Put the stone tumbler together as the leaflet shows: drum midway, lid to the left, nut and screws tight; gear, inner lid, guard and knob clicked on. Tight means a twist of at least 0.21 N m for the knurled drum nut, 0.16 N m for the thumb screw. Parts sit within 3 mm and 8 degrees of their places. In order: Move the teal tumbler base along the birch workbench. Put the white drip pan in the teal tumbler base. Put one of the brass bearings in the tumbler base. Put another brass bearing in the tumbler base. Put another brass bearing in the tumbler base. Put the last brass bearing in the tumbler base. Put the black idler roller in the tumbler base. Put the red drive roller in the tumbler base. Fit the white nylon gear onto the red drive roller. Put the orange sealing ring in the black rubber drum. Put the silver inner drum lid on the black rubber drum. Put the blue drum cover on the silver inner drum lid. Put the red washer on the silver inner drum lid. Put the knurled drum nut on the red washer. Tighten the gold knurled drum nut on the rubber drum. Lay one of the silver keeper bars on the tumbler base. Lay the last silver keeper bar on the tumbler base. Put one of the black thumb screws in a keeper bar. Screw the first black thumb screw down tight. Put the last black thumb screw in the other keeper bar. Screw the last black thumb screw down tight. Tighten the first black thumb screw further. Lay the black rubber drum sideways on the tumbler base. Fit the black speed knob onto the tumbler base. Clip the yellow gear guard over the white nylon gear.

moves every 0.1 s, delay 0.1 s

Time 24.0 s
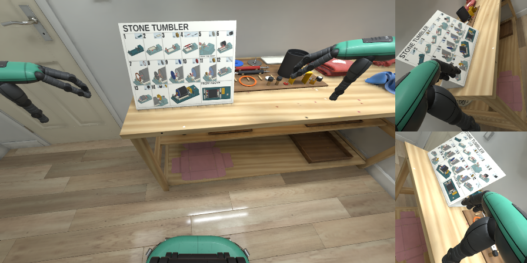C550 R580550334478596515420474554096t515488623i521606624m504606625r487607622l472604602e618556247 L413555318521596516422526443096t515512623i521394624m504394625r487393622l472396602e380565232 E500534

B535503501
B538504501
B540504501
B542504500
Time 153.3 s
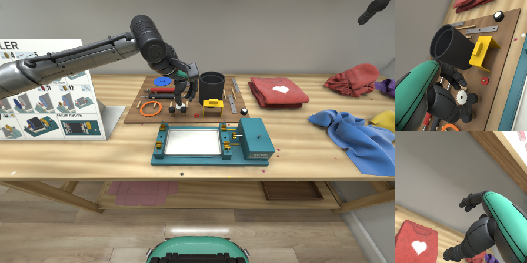C550 R580506342509587549514450586086t515496625i524597626m506597626r490540566l479539559e617538259 L487571347485599505439495421032t515477624i523430625m506429625r490460566l478461559e405530283 E500534

L474502533502480503500
L474502533502480503500
L474501533503480502500
L474501533503479502500
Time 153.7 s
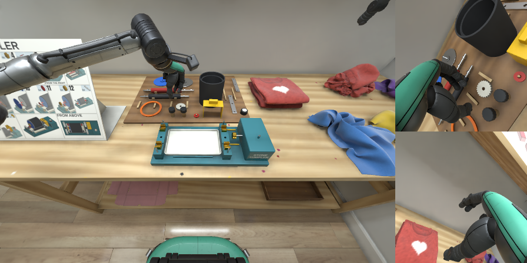C550 R580506342509587549514450586086t515496625i524597626m506597626r490540566l479539559e617538258 L475572362480598503468496405032t515477624i523430625m506429625r490460566l478461559e409529285 E500534

L474502533503480502500e515496507
L477505530503482502500
L480507525503485502500
L488512515501490502500
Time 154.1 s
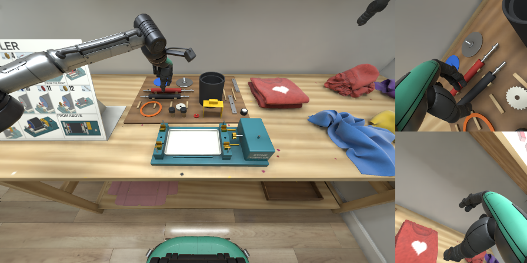C550 R580506343509587549514450586086t515496625i524597626m506597626r490540566l479539559e617538258 L466573374478597501492499400032t515477624i523430625m506429625r490460566l478461559e414528288 E500534

L495513507
L500509501
L501504499
hold
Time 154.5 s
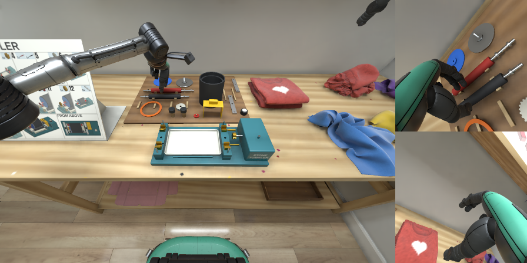C550 R580506343509587549514450586086t515496625i524597626m506597626r490540566l479539559e617538258 L463577378476597499500499400032t515477624i523430625m506429625r490460566l478461559e417530289 E500534

L500500500
hold
L500503500
L501509500
